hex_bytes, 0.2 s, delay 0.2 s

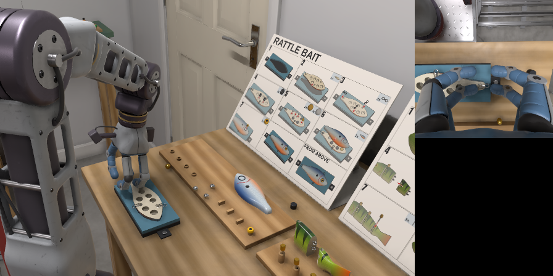R -188 563 766, -18 98 -10, -50 0 86, 22, tips 18 -19 130, 18 19 130, -18 19 131, -18 -19 131. Camera 589, 0 50 86, 100 0 0

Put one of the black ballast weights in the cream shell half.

85896D7CD83081F712D308008008008008008008008008008008167FC
